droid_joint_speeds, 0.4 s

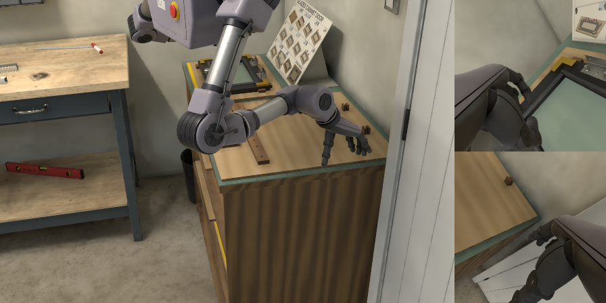R joints -42 14 136 0 -58 8, 257 -318 92, -1 -10 -100, 100 5 -2, 96, tips 15 -12 123, 26 105 124, 5 106 125, -16 106 122, -40 102 103. L joints -14 45 97 3 -66 72, 396 599 100, 1 10 -100, -57 -81 -8, 11, tips 16 -28 109, 22 -64 110, 5 -43 74, -11 -40 66, -27 -38 59. Torso joints 598. Base. Camera -613 -1240 843, 42 76 -51, 86 -50 -4

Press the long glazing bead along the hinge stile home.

[0.00, 0.00, 0.00, 0.00, 0.00, 0.00, 0.00, 0.000, 0.000, 0.000, 0.000, 0.000, 0.000, 0.000, 0.000, 0.000, 0.000, 0.000, 0.000, 0.000, 0.000, 0.000, -0.10, -0.12, 0.24, -0.04, 0.28, -0.55, 0.89, 0.000, 0.000, 0.000, 0.000, 0.000, 0.000, 0.000, 0.000, 0.000, 0.000, 0.000, 0.000, 0.000, 0.000, 0.000, 0.000, 0.000, 0.000, 0.000]
